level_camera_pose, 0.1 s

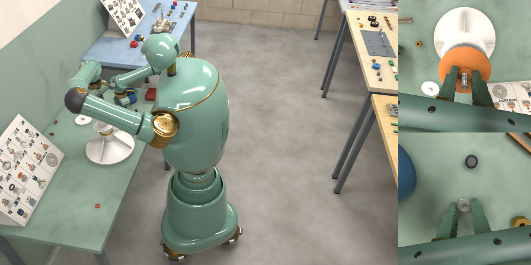R -433 1260 1512, 0 100 0, 57 0 -82, 22. L -461 989 1224, 0 100 0, -42 0 -91, 23. Base. Camera 1992, 0 69 73, 100 0 0
R392815628500600500557500418022 L385747556500600500458500409023 B500500500

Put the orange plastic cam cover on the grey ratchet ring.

R392815628500600500557500418016 L385748556500600500458500409037
